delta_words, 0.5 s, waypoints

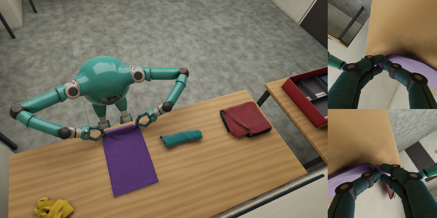R -306 1279 633, 81 50 30, -6 -44 89, 0, tips 0 -13 146, 12 4 146, -12 2 147. L -74 1279 717, -82 49 -29, 53 44 -72, 0, tips 0 10 145, 12 -4 146, -12 -6 147. Base. Camera 2130, 7 83 55, 100 -8 0

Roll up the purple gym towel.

R right 1 up 1 near 2 tipaway 19 cw 9 tipleft 3t500530483i500478488m500476486 L right 1 near 2 tipaway 16 ccw 9 tipleft 9t500472483i500522487m500524486
